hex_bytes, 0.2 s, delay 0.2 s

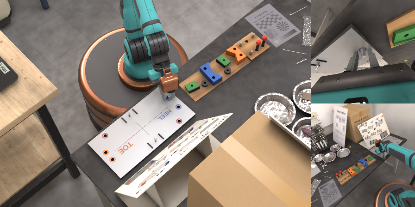R -8 1494 918, 17 84 -51, 95 0 32, 28. Camera 1528, -3 86 51, 100 4 0

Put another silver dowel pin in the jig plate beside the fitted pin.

7BA800793800800800BE0
